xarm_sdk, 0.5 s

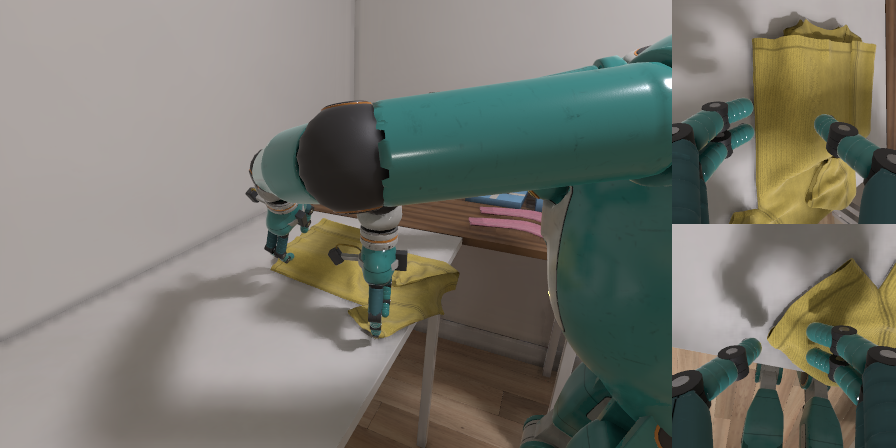R 379 139 816, 0 -4 -100, 31 -95 4, 36, tips 0 -27 146, 12 26 147, -12 26 147. L 592 72 895, 26 -57 -78, -17 -82 54, 49, tips 0 33 146, 12 -32 147, -12 -32 147. Base. Camera 158 694 1229, 44 -82 -37, -88 -48 -1
right.set_servo_cartesian([378.9, 138.7, 816.4, 177.6, 0.7, 18.0])
right.set_gripper_position(240)
right.move_thumb(0.0, -27.0, 145.9)
right.move_index(11.5, 25.8, 146.8)
right.move_middle(-11.5, 25.7, 146.6)
left.set_servo_cartesian([592.1, 72.1, 895.4, 145.1, -18.1, 0.3])
left.set_gripper_position(329)
left.move_thumb(0.0, 33.5, 145.8)
left.move_index(11.5, -32.4, 147.0)
left.move_middle(-11.5, -32.3, 146.9)
base.move(0.0, 0.0, 0.0)

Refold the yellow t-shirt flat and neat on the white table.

right.set_servo_cartesian([380.0, 139.0, 799.1, 178.1, 0.6, 19.3])
right.set_gripper_position(239)
right.move_thumb(0.0, -27.1, 145.9)
right.move_index(11.5, 25.1, 146.7)
right.move_middle(-11.5, 25.5, 146.5)
left.set_servo_cartesian([592.0, 72.1, 895.4, 145.1, -18.1, 0.3])
left.set_gripper_position(333)
left.move_thumb(0.0, 33.8, 145.9)
left.move_index(11.5, -32.8, 147.0)
left.move_middle(-11.5, -32.6, 146.9)
base.move(0.1, 0.0, 0.0)
